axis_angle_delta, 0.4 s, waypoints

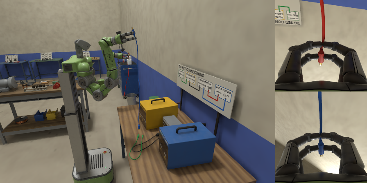R 480 -434 880, 84 -50 21, 50 86 3, 0, tips 19 -9 131, 18 7 133, -18 12 130, -18 -14 130. L 547 262 642, 98 14 -16, -15 99 -2, 0, tips 18 10 131, 18 -5 130, -18 -13 129, -18 13 129. Base. Camera 244 -1541 877, 20 92 -35, 97 -22 -2

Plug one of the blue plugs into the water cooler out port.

right position: 0.0 0.0 0.0; thumb: 0.0 2.0 -1.6; index: 0.0 -3.2 -2.9; middle: 0.0 -2.8 -2.2; ring: 0.0 3.0 -2.2
left position: 0.0 0.0 0.0; thumb: 0.0 -2.0 -1.6; index: 0.0 2.8 -2.7; middle: 0.0 2.7 -2.1; ring: 0.0 -2.8 -2.1
base: 0.0 0.0 0.0
